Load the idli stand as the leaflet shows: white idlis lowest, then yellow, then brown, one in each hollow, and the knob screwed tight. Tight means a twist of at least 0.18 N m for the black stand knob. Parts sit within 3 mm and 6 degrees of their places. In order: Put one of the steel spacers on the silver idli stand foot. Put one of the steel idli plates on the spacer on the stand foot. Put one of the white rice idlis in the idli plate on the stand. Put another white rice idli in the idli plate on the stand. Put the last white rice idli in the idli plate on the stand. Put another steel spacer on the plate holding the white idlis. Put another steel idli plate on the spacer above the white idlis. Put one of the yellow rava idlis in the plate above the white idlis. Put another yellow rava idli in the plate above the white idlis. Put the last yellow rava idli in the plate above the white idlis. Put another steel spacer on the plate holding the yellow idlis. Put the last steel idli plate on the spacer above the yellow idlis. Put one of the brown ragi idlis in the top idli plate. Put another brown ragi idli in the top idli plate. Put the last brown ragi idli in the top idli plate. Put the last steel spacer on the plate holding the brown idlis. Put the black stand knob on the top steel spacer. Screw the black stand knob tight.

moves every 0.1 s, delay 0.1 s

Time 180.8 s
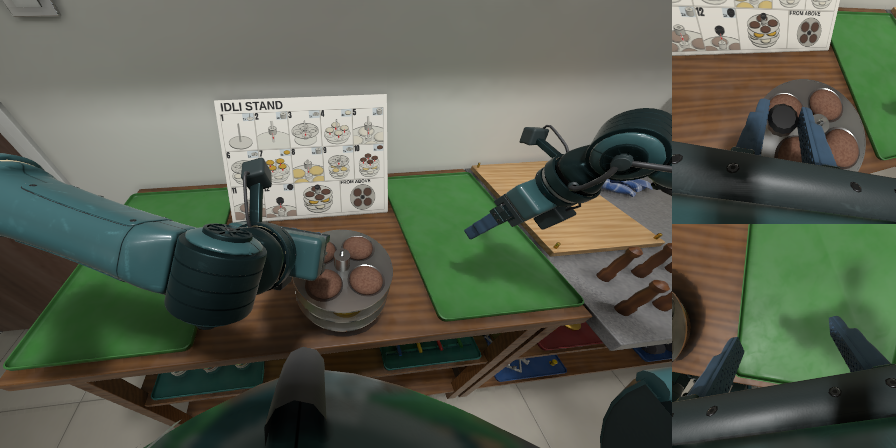C543 R572580334482592536590501544090e634529259 L496571318520561577597498476031e417526297

L523507489
L511505495
L503502499
hold
hold
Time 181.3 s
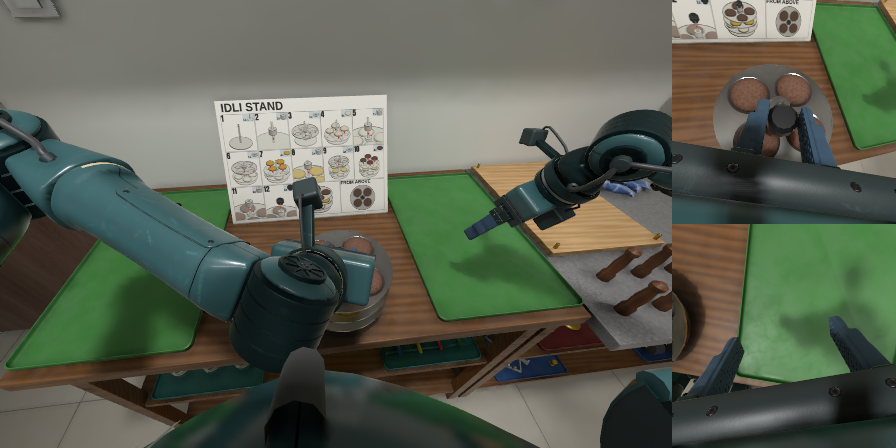C543 R572580334481592536590501544090e634529259 L504573314520561577597498476031e425528300

L500500500
hold
L501500507
L504499520
L505499523
L503500515
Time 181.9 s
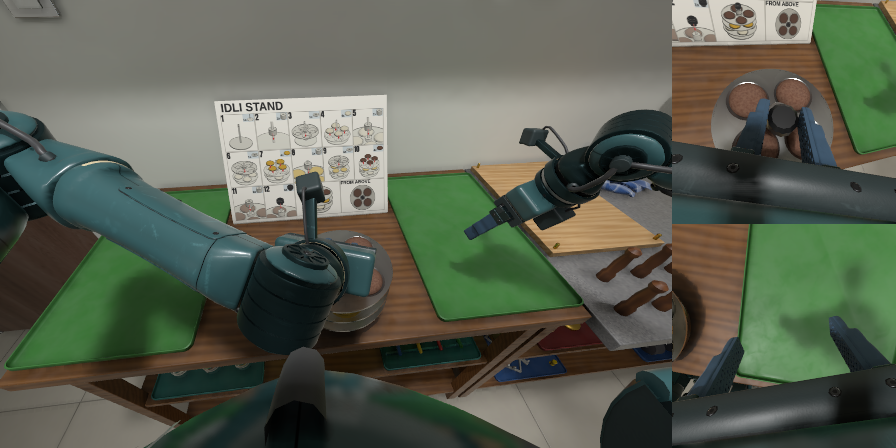C543 R572580334481592536590501544090e634529259 L505572319520561577597498477031e424528300

L501501506
L500502502
L500502501
L500501500
hold
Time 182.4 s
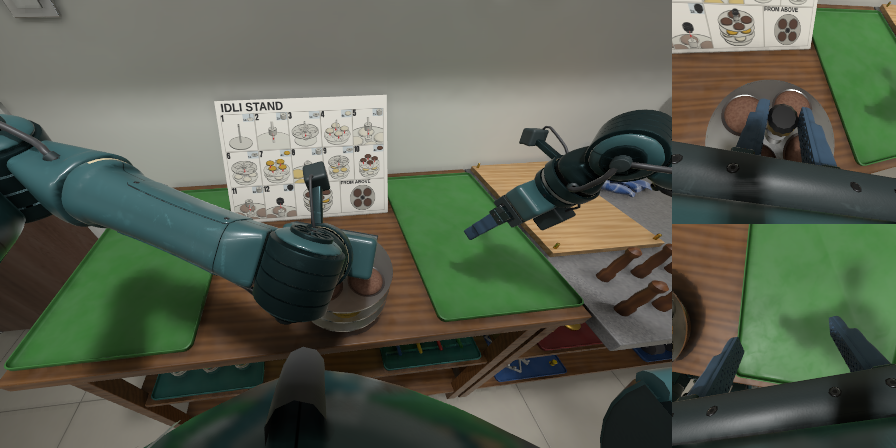C543 R572580334481592536590501544090e634529259 L506573322520561577597498476031e424529300

hold
L500501500
L500503500
L500505500e503499500
L500506500
L500504500
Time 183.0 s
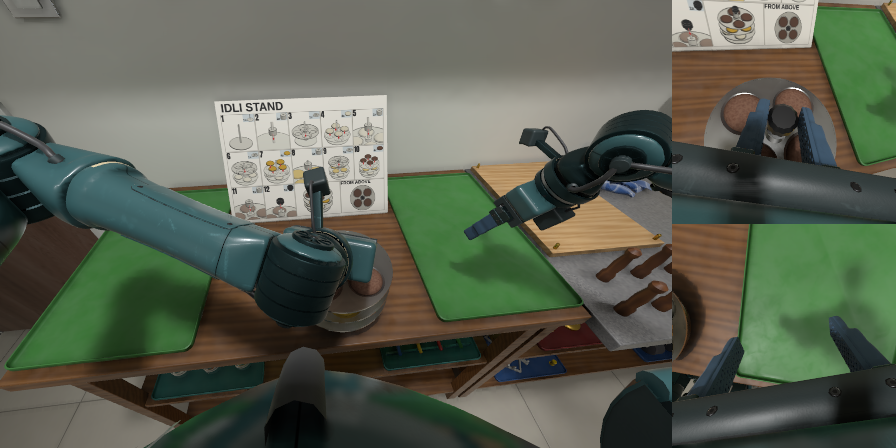C543 R572581334481592536590501544090e634529259 L506575322520561577597498476031e424529300

hold
hold
hold
L500502500
L500503500500500500515
L500503500
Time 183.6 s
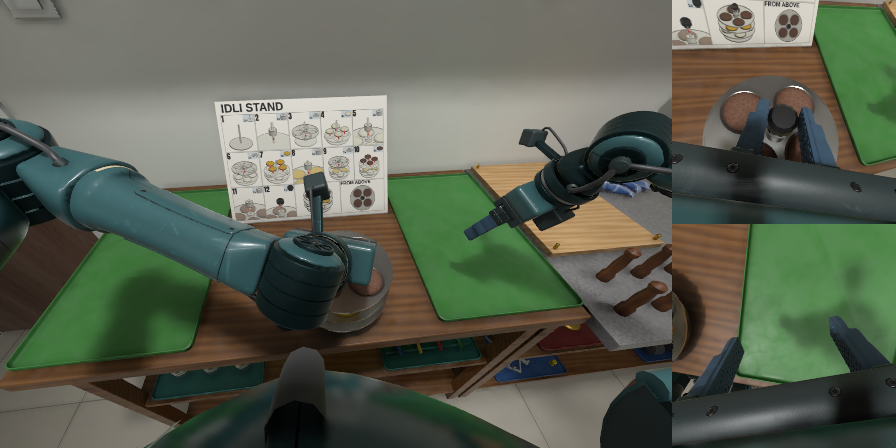C543 R572581334481592536590501544090e634529259 L506576322520561577597498476034e424530300

hold
hold
L500500500499500501500
L500499500493500502500
L500498501487500503500
